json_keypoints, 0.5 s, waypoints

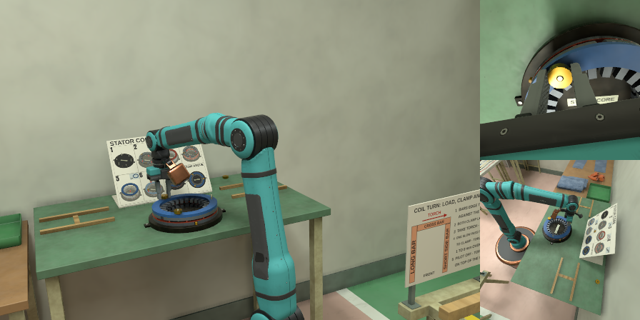R 678 81 79, 0 0 -100, -3 -100 0, 29. Base. Camera -961 764 641, 82 -52 -24, -55 -84 -5
{"arm": {"points": [677.9, 80.8, 198.5, 678.8, 105.8, 78.6, 677.1, 56.8, 78.4]}, "base": [0.0, 0.0, 0.000]}

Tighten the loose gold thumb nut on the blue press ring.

{"arm": {"points": [677.9, 80.6, 198.3, 683.9, 89.2, 78.3, 672.2, 72.9, 78.3]}, "base": [-0.2, -0.1, 0.000]}
